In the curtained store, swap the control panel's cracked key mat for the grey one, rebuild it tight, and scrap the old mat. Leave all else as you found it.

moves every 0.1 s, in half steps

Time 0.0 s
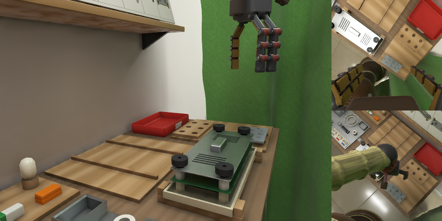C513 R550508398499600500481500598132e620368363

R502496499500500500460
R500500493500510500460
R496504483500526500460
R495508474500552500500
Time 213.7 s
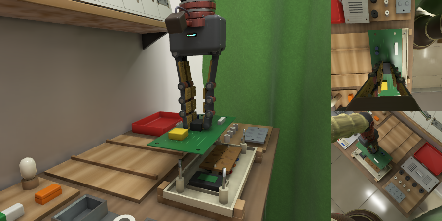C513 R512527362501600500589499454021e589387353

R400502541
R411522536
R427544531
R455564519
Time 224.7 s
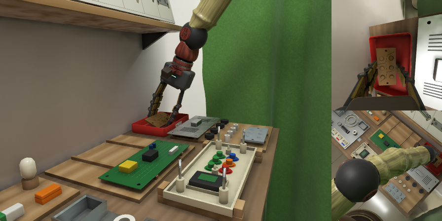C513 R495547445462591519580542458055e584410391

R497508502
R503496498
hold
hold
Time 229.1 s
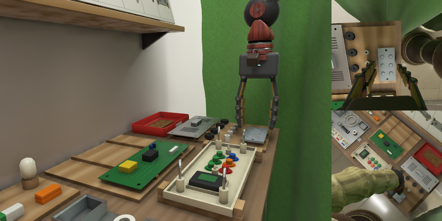C513 R560542408500600500589500454064e606384377

R502510499500500500503
R502524499
R503530498
R502524499
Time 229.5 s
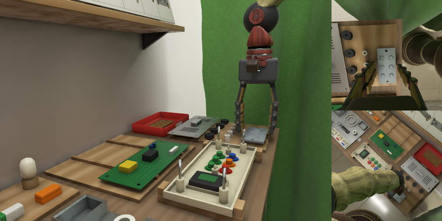C513 R560546408500600500589500454064e604387379

R503512498
hold
hold
hold
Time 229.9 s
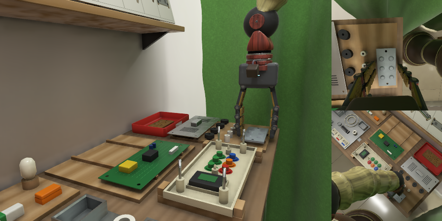C513 R560549408500600500589500454067e603388380

hold
hold
R502496499498502501485
hold
hold
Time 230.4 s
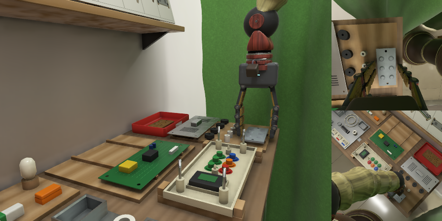C513 R560549408500600499588500453067e603388380

hold
hold
hold
hold
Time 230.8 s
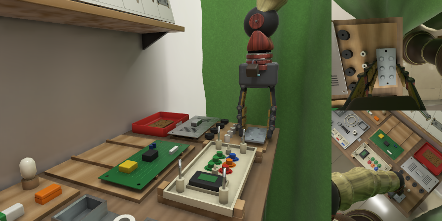C513 R560549408500600499588500453055e603388380

hold
R502490499
R502478499
R500452496
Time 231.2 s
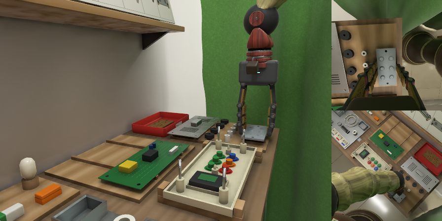C513 R560546408500600499588500453055e604387379

R497424492
R488410482
R475412461
R456434440
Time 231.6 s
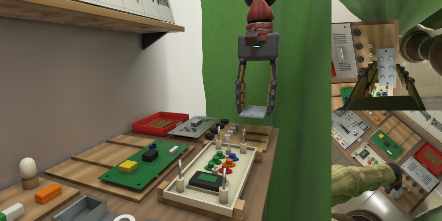C513 R557529402499600500588501453055e611378372

R442462421
R435486411
R433494408500498500500
R433496408
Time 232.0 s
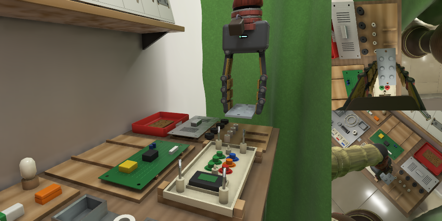C513 R543526385500600501589500454055e607377363

R435498407
R437506410
R441520417
R454538437
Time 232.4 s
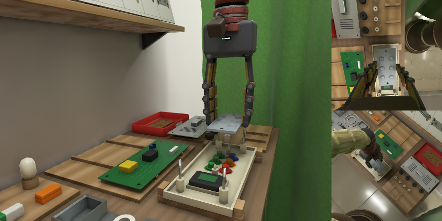C513 R530529367500600501589500454055e599380355

R472556461
R491558482
R501544494
R503524501
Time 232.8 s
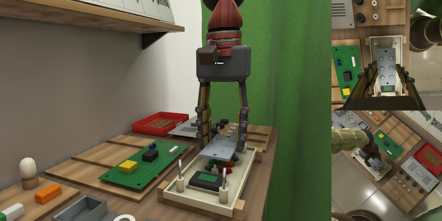C513 R527539364500600500589500454055e591387354

hold
hold
hold
R501500497
R501502497
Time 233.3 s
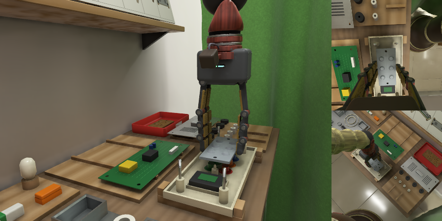C513 R527540364500600500589500454055e590388354

R502504499
R503506501500502500500
R503508501
R502506499
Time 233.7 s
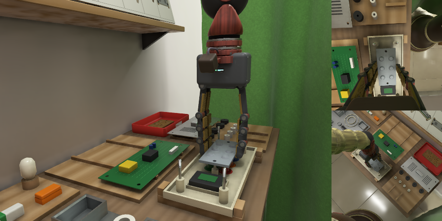C513 R527542364500600500588500453055e589389355

R502502499
R502502499
R504502500
R504506500
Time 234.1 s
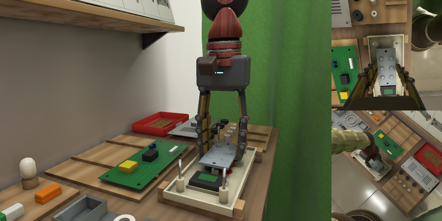C513 R527543364500600500588500453055e589389355

R502506499
R502506499
R502502499
R502500499
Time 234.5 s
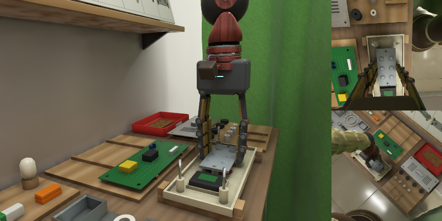C513 R527545364500600500588500453055e588390355

hold
hold
R502498499500500500512
hold
hold
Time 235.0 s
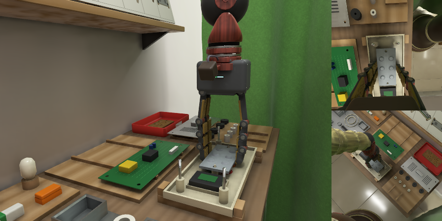C513 R527545364500600499588500453057e588391355

hold
hold
R502496499
hold
hold
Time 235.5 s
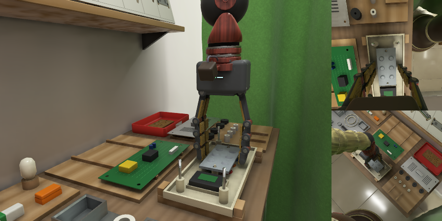C513 R527545364500600500588500453067e588391355

R502482499
R500466500
R492436503
R482420505
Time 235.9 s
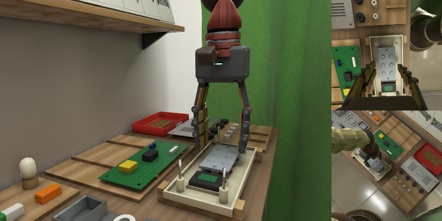C513 R526537364500600500588500453067e591387354

R452418510
R424440516500498500500
R402466521
R391490523
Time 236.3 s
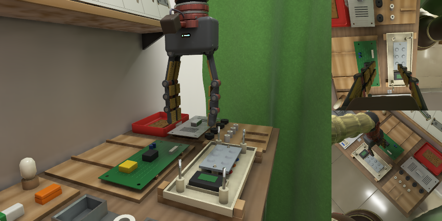C513 R510526367500600500589500454067e589386355

R393510522
R403526520
R430544514
R458556508
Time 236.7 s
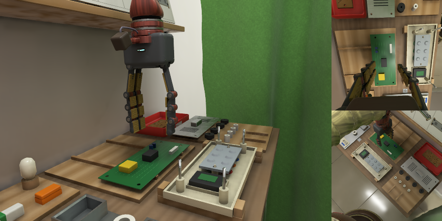C513 R492534371501600499589499454067e575399358

R483550504
R496534500
R502514499
R502502499501498502500
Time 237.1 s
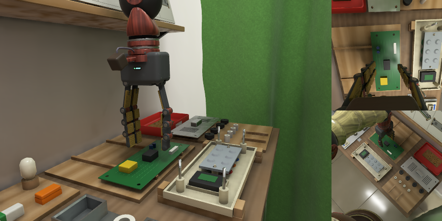C513 R490540372500600500589500454067e571405358

hold
hold
R503510498500500500467
R503522498
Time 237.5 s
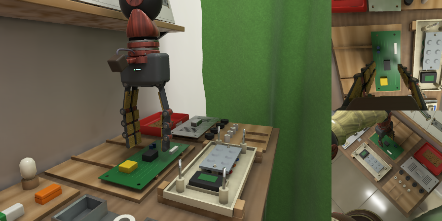C513 R490541372500600500589500455067e570405358

R503528498
R502522499
R503514498
hold
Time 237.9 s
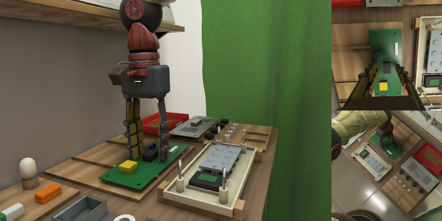C513 R490547371500600500589500455049e569408359

hold
hold
hold
hold
R502496499501500502477
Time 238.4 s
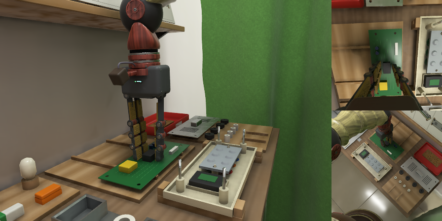C513 R490547371500600500589500455034e569408359

hold
hold
hold
hold
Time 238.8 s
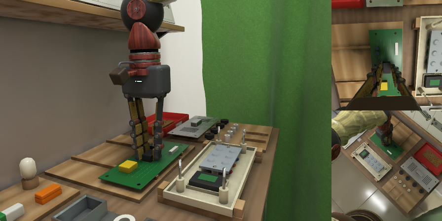C513 R490547371500600500589501455024e569408359

hold
hold
hold
hold
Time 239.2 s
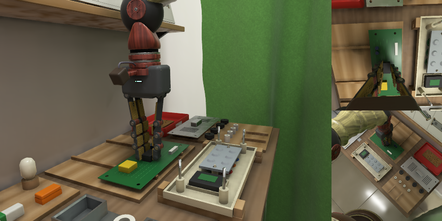C513 R490547371500600500589500455021e569408359

hold
R502490499
R502480499
R503456498
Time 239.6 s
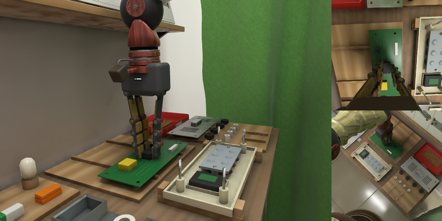C513 R490545371500600500589500455021e569407359

R508430497
R521416491
R541420483
R564438473
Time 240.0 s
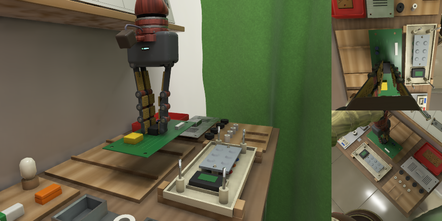C513 R494531370499600500589501455021e577397357

R583460466
R595482460
R597494459499502498500
R590500463
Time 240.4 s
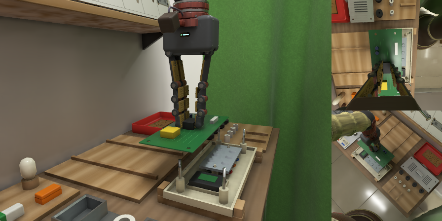C513 R512527363499600500589501454021e589386353

R578506469
R557510477
R536512486
R517508494
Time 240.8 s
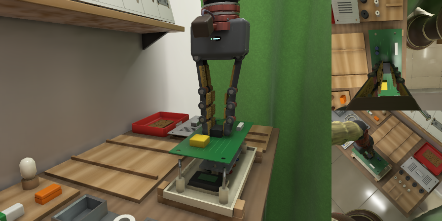C513 R524529357499600500589501454021e595382350

R506502498
hold
hold
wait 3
R503498501
